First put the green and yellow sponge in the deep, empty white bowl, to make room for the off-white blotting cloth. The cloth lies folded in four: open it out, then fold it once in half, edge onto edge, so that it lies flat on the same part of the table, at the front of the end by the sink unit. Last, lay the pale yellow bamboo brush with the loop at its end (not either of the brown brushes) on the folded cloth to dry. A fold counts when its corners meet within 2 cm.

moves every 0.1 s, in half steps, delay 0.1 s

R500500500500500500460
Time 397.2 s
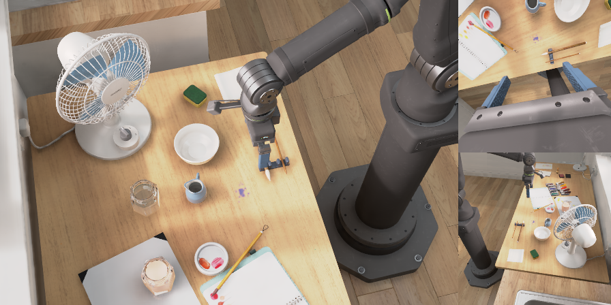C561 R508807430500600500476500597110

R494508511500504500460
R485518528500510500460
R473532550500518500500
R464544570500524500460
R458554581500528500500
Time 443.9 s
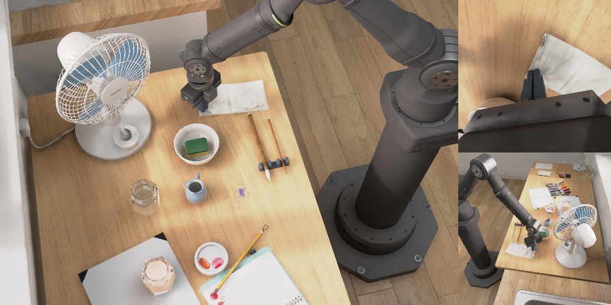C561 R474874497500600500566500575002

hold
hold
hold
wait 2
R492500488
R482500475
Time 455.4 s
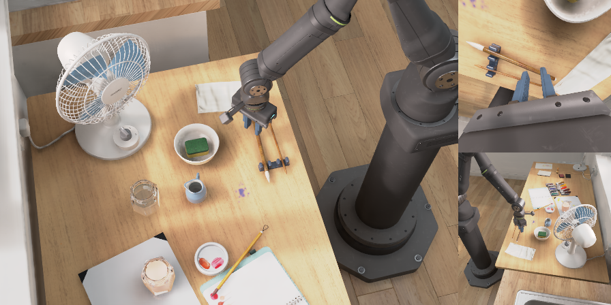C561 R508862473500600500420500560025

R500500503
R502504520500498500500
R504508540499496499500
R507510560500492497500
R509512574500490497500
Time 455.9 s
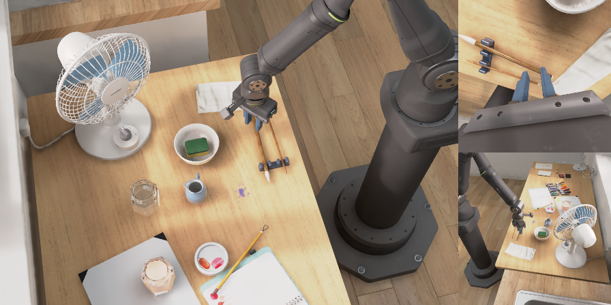C561 R509863478500600499419501559025

R509514582499490499500
R509516582499490499500
R506522568499490499500
R505526553501492499500
R503528530
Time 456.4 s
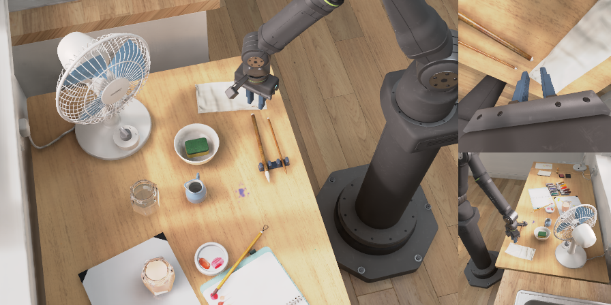C561 R511868498502600498414503551025

R501526513
R500516503500500500500
R500506500
hold
hold
R500508500
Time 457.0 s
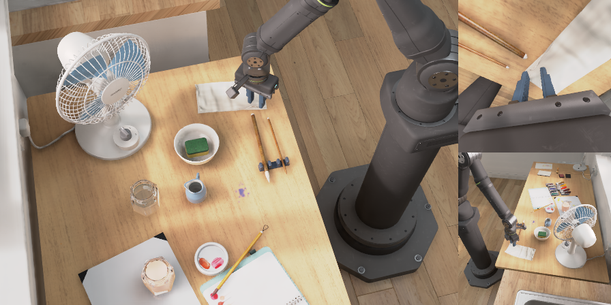C561 R511872500502600499414503550025

R500516500
R500514500
hold
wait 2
R500502500500500500521
hold
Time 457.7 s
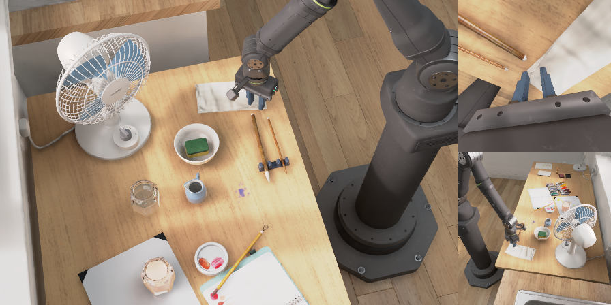C561 R511874500502600499414503550025

hold
hold
hold
hold
R500478497
R498456489
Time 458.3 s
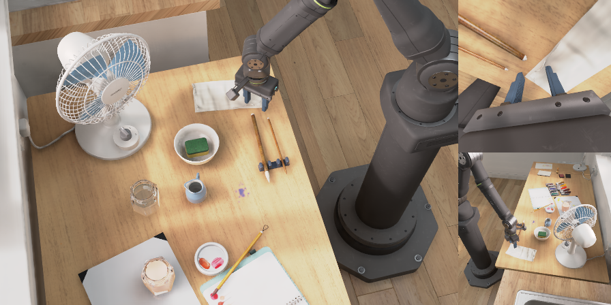C561 R511874500502600499414502550046

R493450457500506500500
R489464428501512501500
R488476415501514501500
R487486419500514503500
R489494436500512503500
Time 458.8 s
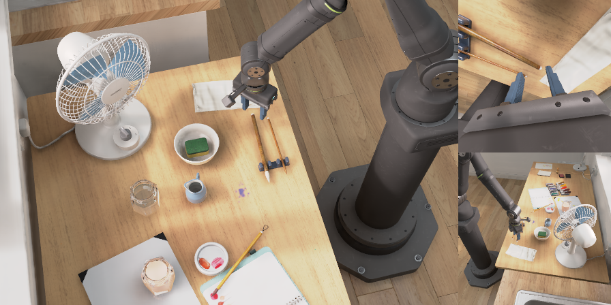C561 R509864485501600500418501557046

R494498459
R496498479500502500500
hold
hold
hold
R498484480500500500479
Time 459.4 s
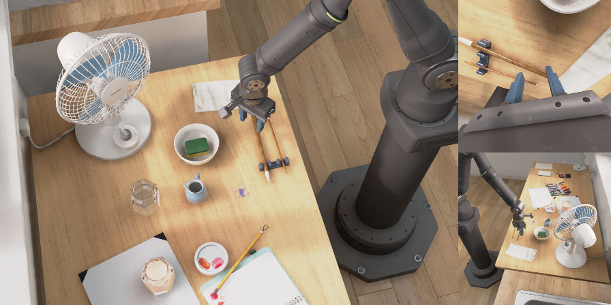C561 R508864478500600500420500560046

R497466456
R494450429
R491442409
R491446385
R488458368
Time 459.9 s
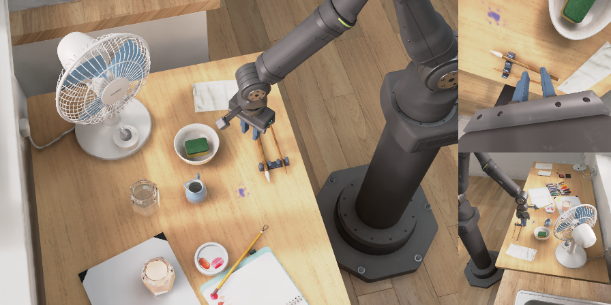C561 R506851458500600500420500560025

R487480361
R487494361
R487500358499498499500
R487502358
R489506362499498501500
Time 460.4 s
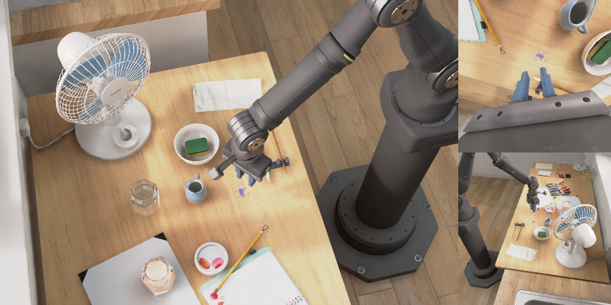C561 R503848425500600501420500560025

R487512364499498501500
R489524384
R490538405
R492552422
R493558435
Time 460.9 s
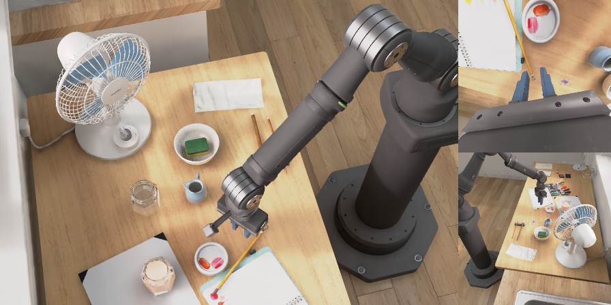C561 R500854394500600501419500559025

R494548453
R498532469
R499516487
R500506494
hold
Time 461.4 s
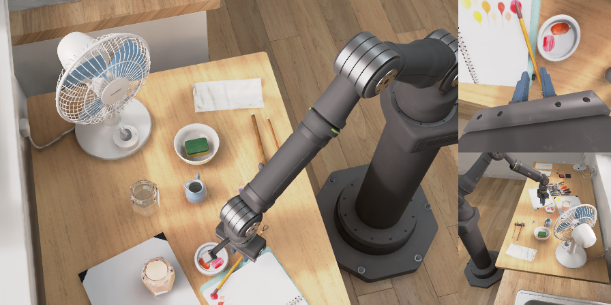C561 R500864385500600500419500559025

hold
R499516501
R499534501500502500500
R500540500
R500534500500502500500
R500528500
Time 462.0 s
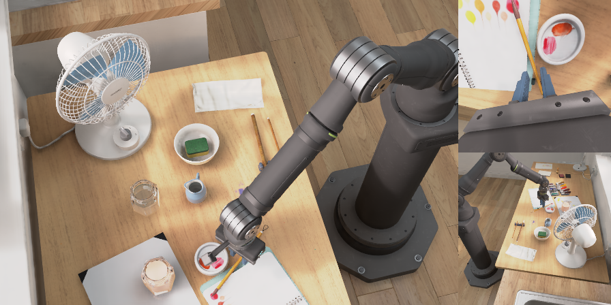C561 R499869385500600500420500560025

R500522500
R500514500
hold
hold
R500502500500500500476
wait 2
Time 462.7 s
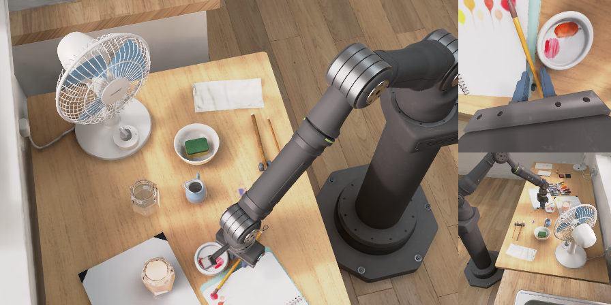C561 R499873385500600500420500560025

hold
hold
hold
hold
hold
R501478501
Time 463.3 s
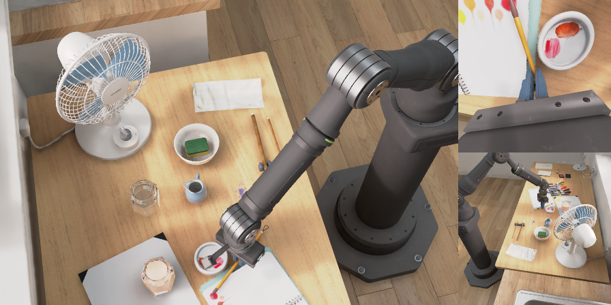C561 R499873385500600500420500560007

R501452504
R498434513
R496434528
R495432556
R496434583500502500500
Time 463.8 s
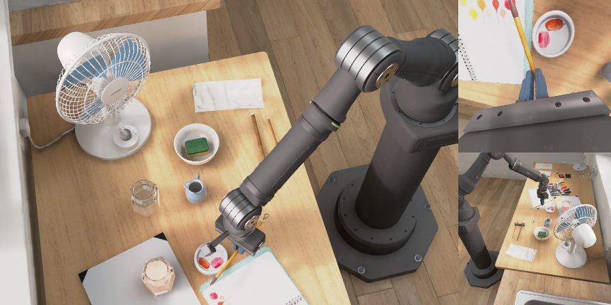C561 R499860389500600500420500560007

R494444607500508500500
R493458624501516499500
R492474637501526499500
R492490637501532499500
R492498640500534500500
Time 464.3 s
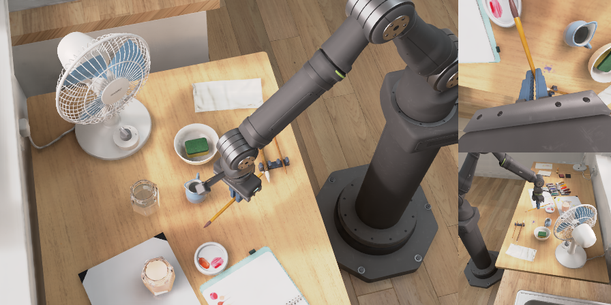C561 R497849420500600499429500571007

R492500640501534501500
R491500643503536500500
R490500641501536499500
R492500640500534500500
R492500640501534501500
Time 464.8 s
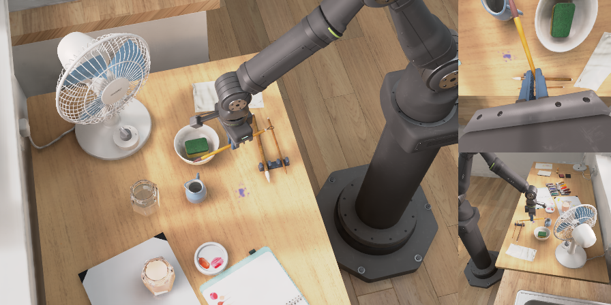C561 R495849457500600499455501589007

R492500640503536500500
R492502637501534499500
R492508637501534499500
R492518623501532501500
R493538597501522501500
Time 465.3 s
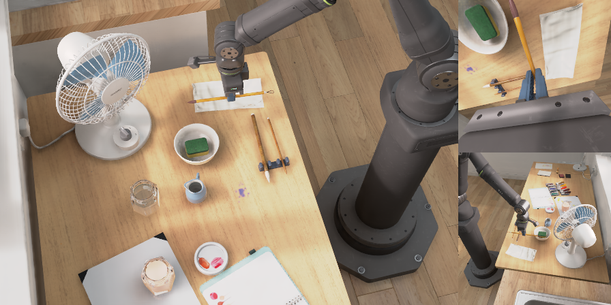C561 R493850493500600499485501599007

R495556573
R497570549501502499500
R498572532
R497562520
R498548510
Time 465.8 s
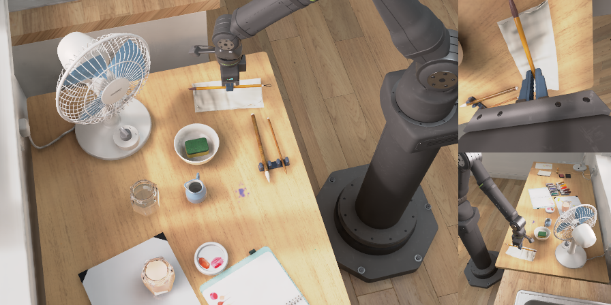C561 R492865508501600500492500600007

R500538506
R501532501
R500518500
hold
hold
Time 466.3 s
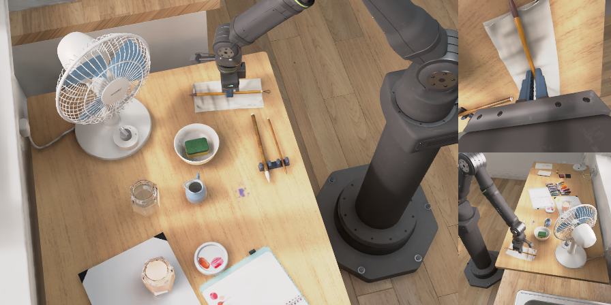C561 R492873509500600500492500600007

R500500500
R500500500500500500513
hold
hold
hold
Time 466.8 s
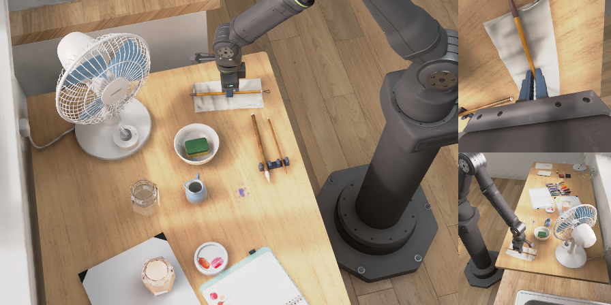C561 R492873509500600500492500600017

hold
hold
hold
R500474500
R501446499
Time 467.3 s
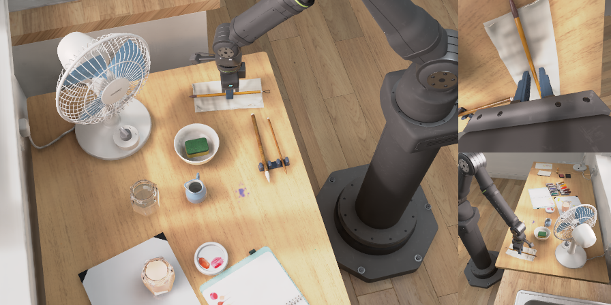C561 R492873509501600500492500600020

R506420489
R514406474
R524408453
R533420436
R539426428
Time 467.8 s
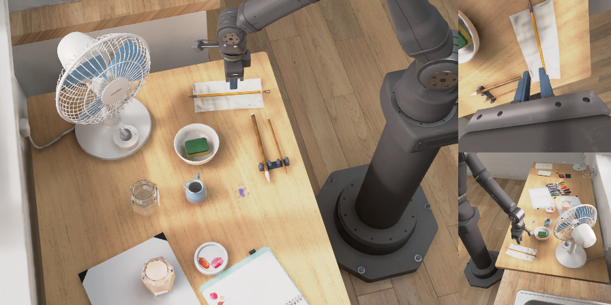C561 R496851502500600500492500600020

R541428423
R538436429
R532446440
R524460455
R515474469
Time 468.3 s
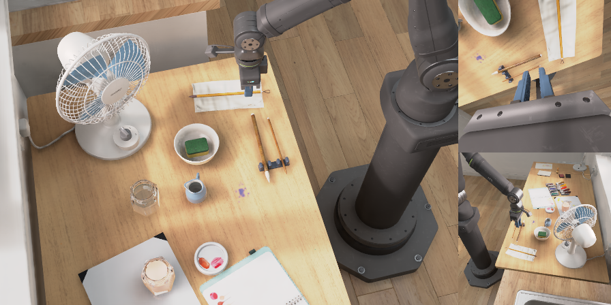C561 R505835485500600500492500600020

R506488486
hold
hold
hold
hold
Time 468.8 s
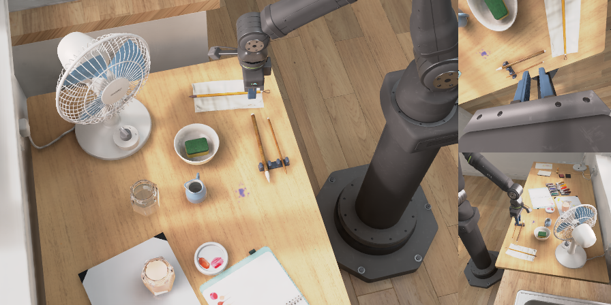C561 R507832482500600500492500600020

hold
hold
hold
hold
hold
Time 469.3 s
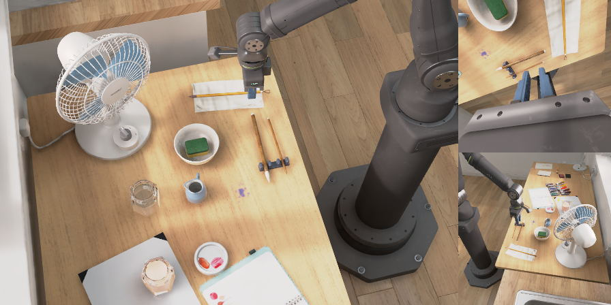C561 R507832482500600500492500600020

done
